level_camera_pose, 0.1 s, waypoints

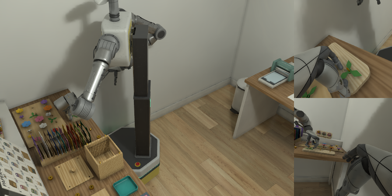R -313 1291 1863, -34 78 -52, -88 -47 -12, 104, tips 9 -10 133, 25 112 135, 6 113 135, -11 113 131. L -541 1336 1501, 11 99 2, 25 -1 -97, 17, tips 16 -27 122, 17 -74 123, 7 -47 80, -11 -43 71. Base. Camera 1349, 0 62 79, 100 0 0
R422823716466578448412453488104t500500500i500500500m500500500r500500500 L365834625511599502525499403017t500500500i500500500m500500500r500500500 B500500500

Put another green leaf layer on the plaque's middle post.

R422823716466577447413453487104 L361828625511599502525499403018t500501500
